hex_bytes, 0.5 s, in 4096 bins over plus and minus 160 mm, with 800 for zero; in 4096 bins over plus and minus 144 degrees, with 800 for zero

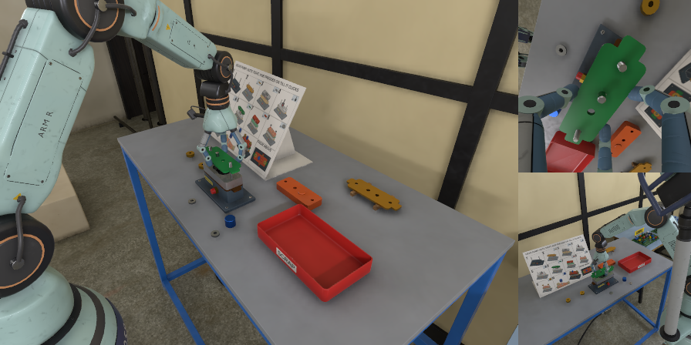R -116 452 808, 0 100 0, 82 0 57, 70, tips 0 -46 147, 35 22 146, -36 21 146. Base. Camera 568, -2 53 85, 100 4 0

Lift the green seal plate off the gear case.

7FC7F86C98008008009C98008008008127FC80A800800800800800800
